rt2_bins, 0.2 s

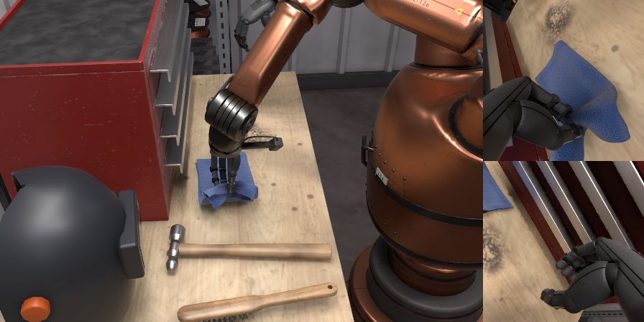R 440 -276 194, 0 0 -100, 96 27 0, 31, tips 13 17 104, 17 61 105, 3 61 105, -10 61 102. L 514 82 60, 4 23 -97, -17 96 22, 5, tips 13 -21 104, 17 -39 104, 4 -39 106, -11 -38 102. Camera 491 863 732, 0 -79 -62, -100 3 -3

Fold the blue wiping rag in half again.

0 128 128 128 128 128 128 157 128 128 128 128 128 128 128 128 128 128 128 128 130 113 135 155 125 133 255 128 128 128 128 128 128 128 128 128 128 128 128
